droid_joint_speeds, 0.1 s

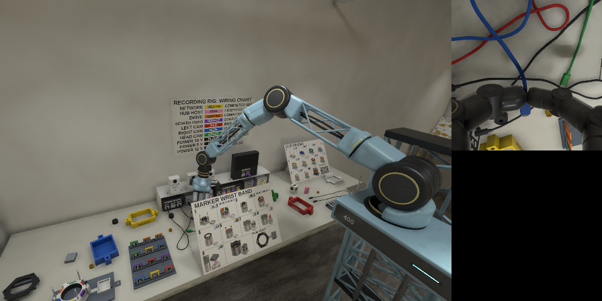R joints 79 68 26 78 -18 37 -129, 469 -671 889, 21 10 -97, 25 96 15, 0, tips 0 -13 159, 30 96 175, 0 9 161, -30 96 175. Torso joints 692. Base. Camera 783 259 1636, -42 -82 -39, -90 43 5

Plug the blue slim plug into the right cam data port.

[0.09, -0.24, -0.23, 0.32, 0.39, -0.41, 0.85, 1.00, 0.000, 0.000, 0.000, 0.000, 0.000, 0.000, 0.000, 0.000, 0.000, 0.000, 0.000, 0.000, 0.000, 0.000, 0.000, 0.00]
